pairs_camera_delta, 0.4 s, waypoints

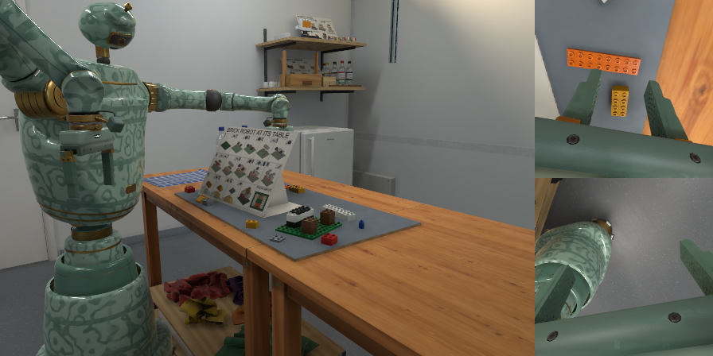R -377 16 850, 1 98 20, -21 20 -96, 110. L 55 -95 1663, 2 98 19, 90 -10 42, 46. Base. Camera 386, -1 -98 -20

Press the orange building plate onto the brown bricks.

R: position x=+0 y=+0 z=+0 | L: position x=-11 y=+3 z=+29 rotation rx=+0.2 ry=-6.4 rz=-0.9 | base forward=+0 left=+0 turn_left=+0.0
